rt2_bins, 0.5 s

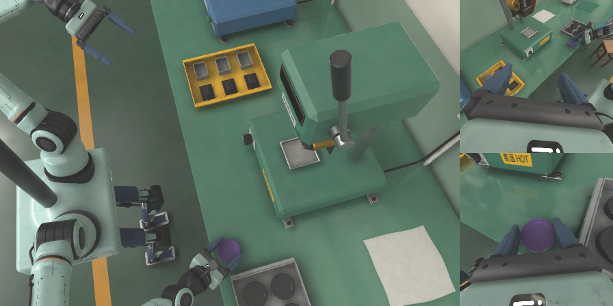R 364 -297 34, 70 46 -55, 55 -84 0, 68. L 221 242 391, 62 -56 -54, -75 -62 -22, 94. Camera 371 -463 1068, 7 42 -91, 96 -26 -4

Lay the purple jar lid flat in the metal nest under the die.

0 156 160 190 128 128 103 103 128 128 128 128 128 128 0
